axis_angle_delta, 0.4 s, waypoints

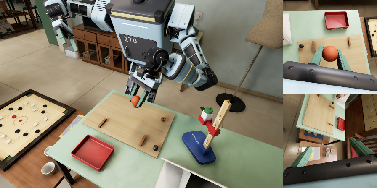R 427 -243 305, 37 66 -66, 73 24 64, 110. L 551 212 196, 49 -20 -85, -34 -94 2, 39. Base. Camera 988 424 638, -71 -31 -63, -43 90 4

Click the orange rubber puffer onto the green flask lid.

right position: 0.0 0.0 0.0; rotation: 0.91 -0.16 -0.38 0.1
left position: -3.8 12.5 5.6; rotation: 0.11 -0.07 0.99 11.3; gripper: 0.0
base: 0.0 0.0 0.0
